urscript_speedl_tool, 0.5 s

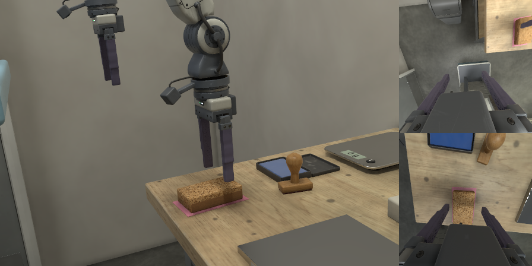R 8 298 804, 0 100 0, 39 0 -92, 80. L -212 142 1026, 0 100 0, 36 0 -93, 80. Camera 365, -2 27 96, 100 9 0

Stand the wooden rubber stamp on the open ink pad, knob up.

speedl(in_tool([0.206, 0.051, -0.068, 0.00, 0.00, 0.33]), a=5) # right
rq_move(0) # right
speedl(in_tool([0.000, 0.000, 0.000, 0.00, 0.00, 0.00]), a=5) # left
rq_move(0) # left
